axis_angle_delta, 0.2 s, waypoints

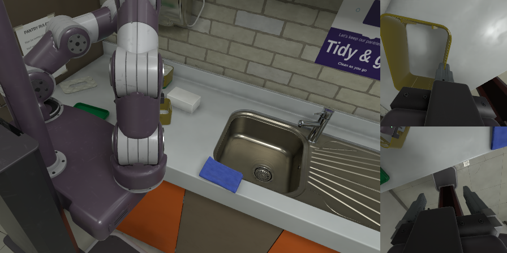R 287 -15 207, 0 0 -100, 0 -100 0, 94. L 477 84 63, 2 2 -100, -76 -65 -3, 2. Base. Camera -259 -466 833, 67 33 -67, 52 -85 11

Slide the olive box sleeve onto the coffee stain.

right position: 0.3 -1.1 0.0; rotation: -0.33 0.94 0.01 0.1; gripper: 8.0
left position: 0.0 0.0 0.0; rotation: -0.28 0.96 -0.03 0.1; gripper: 2.0
